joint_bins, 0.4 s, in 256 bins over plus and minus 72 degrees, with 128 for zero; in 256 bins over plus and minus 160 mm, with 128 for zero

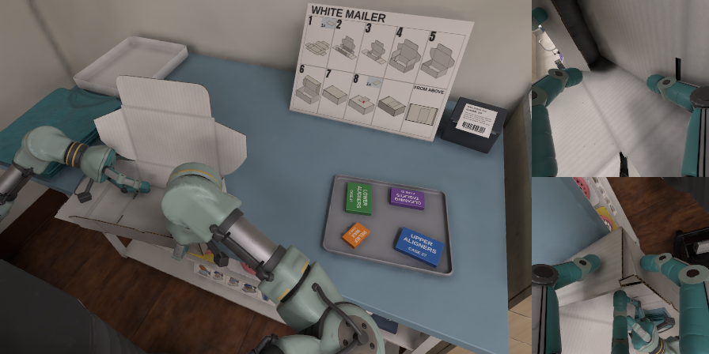R joints 59 41 -57 128 107 -108 -12, 423 -108 924, 17 36 -92, -56 80 21, 51, tips 0 -35 146, 29 17 146, -29 16 145. L joints 29 30 -21 103 -120 81 122, 522 87 910, 27 -85 -45, -26 39 -89, 86, tips 0 42 145, 48 -28 146, -48 -28 147. Torso joints 356. Base. Camera 169 -425 1511, 58 30 -76, 40 -91 -6

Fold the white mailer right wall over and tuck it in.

149 115 102 112 148 114 151 56 128 130 127 126 127 128 129 127 128 128 128 128 128 128 128 128 215 128 128 128 128 128 128 128 128 128 128 128 128 128
